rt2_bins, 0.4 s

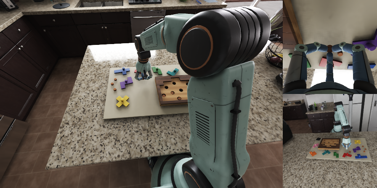R 498 140 46, 0 0 -100, 47 88 0, 13, tips 0 -15 133, 13 7 132, -13 7 132. Base. Camera 44 203 554, 54 -6 -84, -11 -99 0

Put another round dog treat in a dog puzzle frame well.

0 108 63 151 128 128 130 255 128 130 127 126 127 127 129 127 127 128 128 128
